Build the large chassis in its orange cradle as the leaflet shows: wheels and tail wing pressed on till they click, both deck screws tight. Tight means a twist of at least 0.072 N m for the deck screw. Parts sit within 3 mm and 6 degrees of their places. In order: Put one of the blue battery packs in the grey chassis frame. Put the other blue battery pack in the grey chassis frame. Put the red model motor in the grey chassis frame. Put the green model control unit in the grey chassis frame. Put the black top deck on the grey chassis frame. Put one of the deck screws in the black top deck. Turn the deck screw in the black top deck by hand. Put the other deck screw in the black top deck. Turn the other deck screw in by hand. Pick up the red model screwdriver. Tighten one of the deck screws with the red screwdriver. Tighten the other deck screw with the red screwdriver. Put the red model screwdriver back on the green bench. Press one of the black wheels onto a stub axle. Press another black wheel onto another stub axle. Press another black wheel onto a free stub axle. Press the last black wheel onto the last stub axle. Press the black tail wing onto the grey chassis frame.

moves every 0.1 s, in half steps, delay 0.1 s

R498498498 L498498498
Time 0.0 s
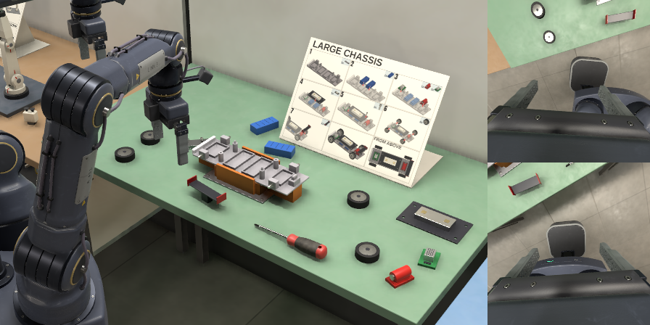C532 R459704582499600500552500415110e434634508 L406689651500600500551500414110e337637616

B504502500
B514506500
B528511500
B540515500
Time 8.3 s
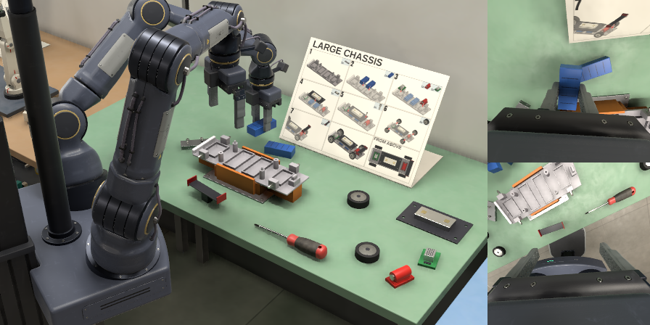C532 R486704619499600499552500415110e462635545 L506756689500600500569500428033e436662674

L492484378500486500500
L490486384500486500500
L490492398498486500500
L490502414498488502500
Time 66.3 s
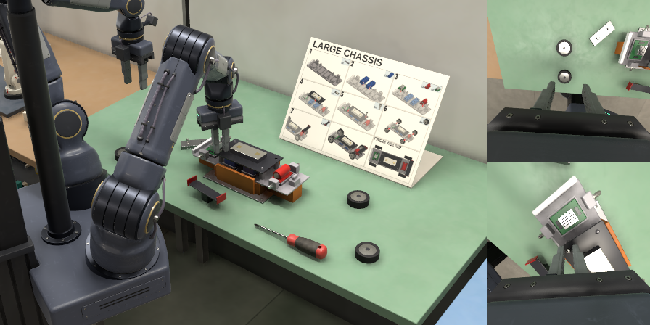C532 R480755662501600499583500555014e471655596 L422722693500600499579500439049e362637651

R500500498500394500500
R498500498500394500500
R498498498500392500500
R500498498500392500500
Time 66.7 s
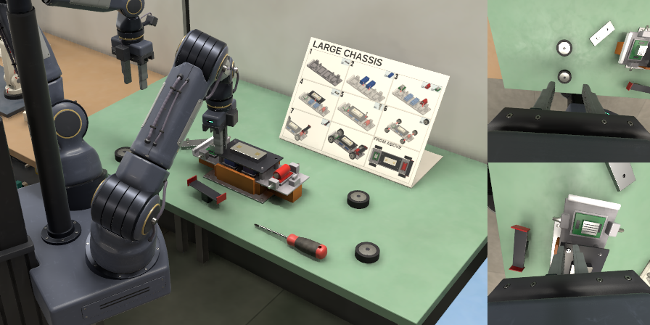C532 R480755662501600500518500598014e478657594 L422722693500600499579500439049e362637651

R500500498500394500500
R500500496500394500500
R500498496500394500500
R500498498500394500500
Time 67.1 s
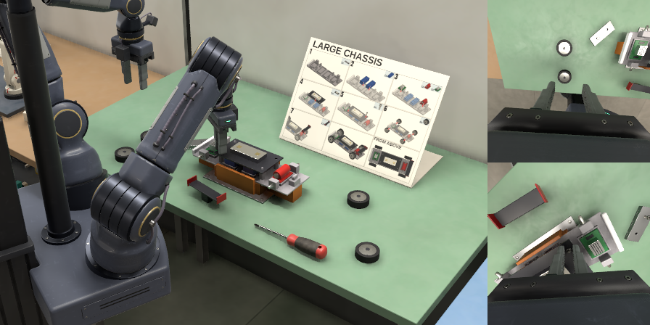C532 R480755661501600500450500587014e483660592 L422722693500600499579500439049e362637651

R500498498500394502500
R498500496500402502500
R498498498502438500500
hold
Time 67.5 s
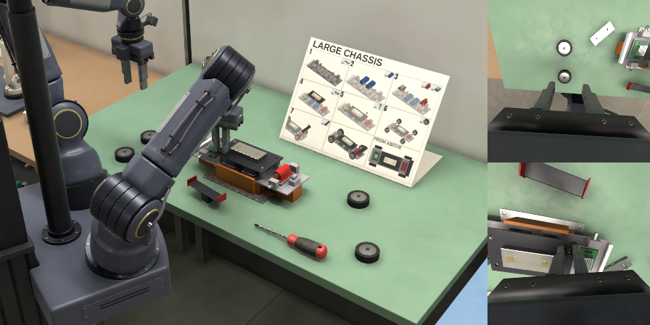C532 R480755661500600500405500531014e489664591 L422722693500600499579500439049e362637651

hold
R500500498500500500486
hold
hold
hold
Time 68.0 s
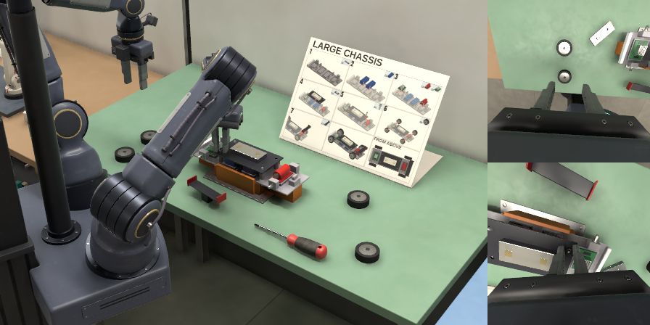C532 R480755662500600501404500527011e490664591 L422722693500600499579500439049e362637651

R500498496
hold
hold
hold
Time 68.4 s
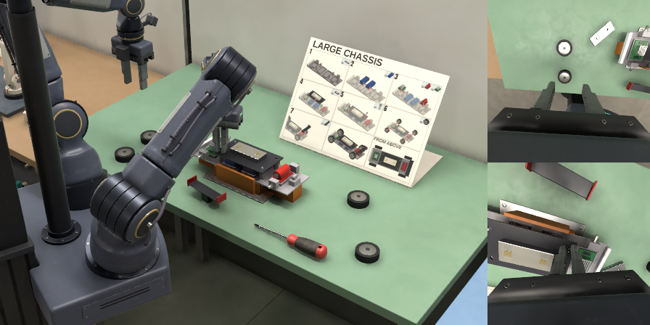C532 R480755662500600501404500527008e490664591 L422722693500600499579500439049e362637651

R500498496500544500500
R500498496500590500500
R500498496500606500500
R500498496500608500500
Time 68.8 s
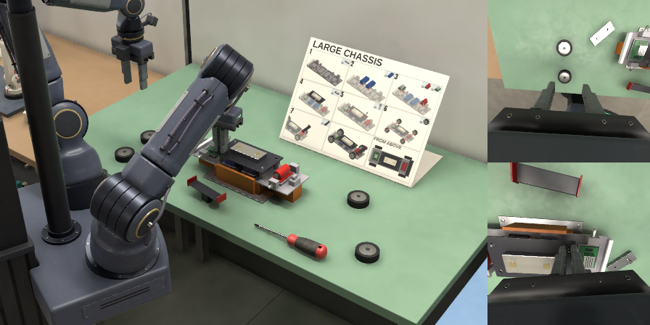C532 R480755662500600501417500556008e488663591 L422722693500600499579500439049e362637651

R500498496500608500500
R500498496498608500500e462480512
R500498496498608500500
R500498498500610498500
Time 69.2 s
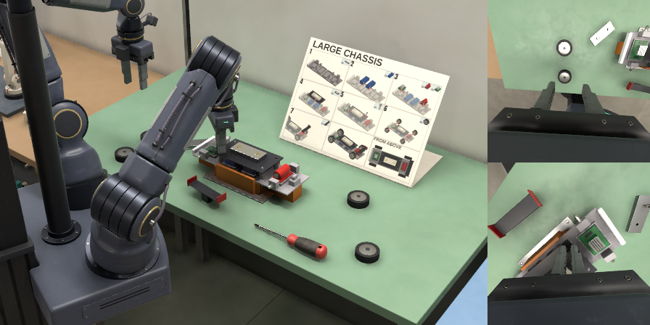C532 R480755661500600500482500598008e481659593 L422722693500600499579500439049e362637651

R500498498500608498500
R500498498500606500500
R500498498500604500500
R500498498500606500500
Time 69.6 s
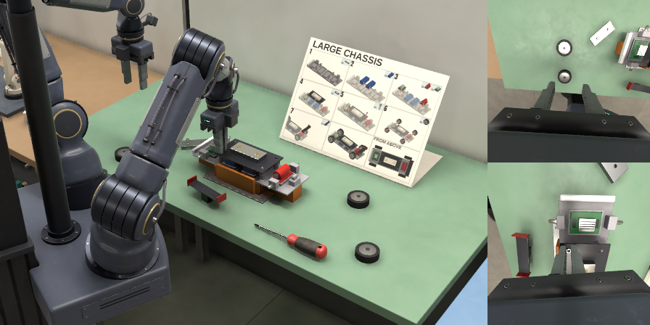C532 R480755662500600500566500575008e472655595 L422722693500600499579500439049e362637651

R500498498500608500500
R500498498500608500500
R500498498500608500500
R500498498500608498500
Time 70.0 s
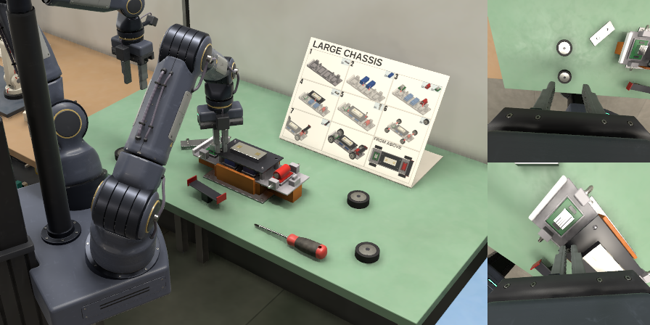C532 R480755662500600499600500504008e465653598 L422722693500600499579500439049e362637651

R500498498500608498500
R500498498500608500500
R500498498500608500500
R500498496500608500500e456502516
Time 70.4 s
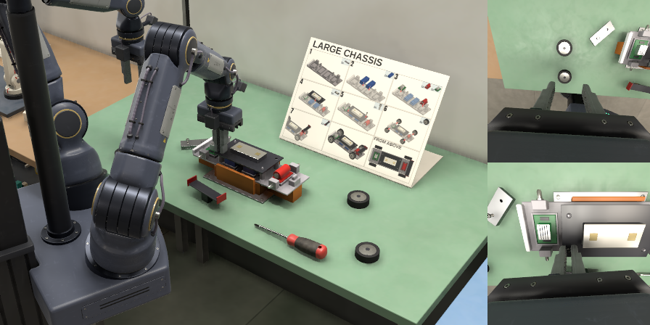C532 R480755663499600499579500439008e459653600 L422722693500600499579500439049e362637651

R500498496500606498500
R500498496500606498500
R500498496500606500500
R500498496500606500500
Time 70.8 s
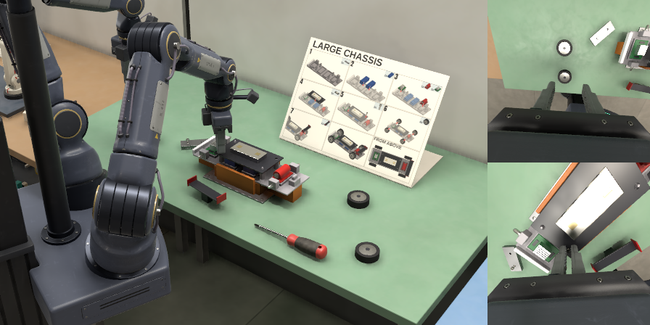C532 R480755663499600500510500401008e450654603 L422722693500600499579500439049e362637651

R502498496500608500500
R502498496498606500500
R502498496498608498500
R502498496500608498500
